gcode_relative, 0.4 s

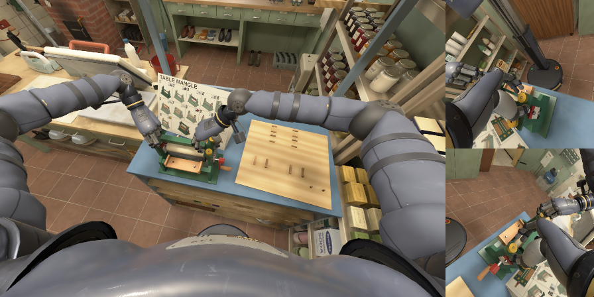R 426 76 244, 0 0 -100, -20 98 0, 36, tips 15 21 125, 24 72 125, 7 72 125, -10 41 66, -22 39 59. L 462 305 223, 0 0 -100, 78 63 0, 36, tips 16 -21 124, 24 -73 125, 6 -72 125, -10 -40 61, -21 -39 55. Base. Camera 119 4 747, 52 3 -85, 6 -100 0

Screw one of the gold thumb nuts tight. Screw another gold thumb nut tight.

T1 G91 G1 X0.0 Y0.0 Z0.0 A0.0 B0.0 C0.0 S35.7
T2 G91 G1 X0.0 Y0.2 Z-0.6 A0.0 B0.1 C18.6 S35.2
T2 M100 (thumb) -0.8 -0.8 1.0
T2 M100 (ring) 0.0 -0.4 1.6
T2 M100 (little) -0.4 0.2 1.3
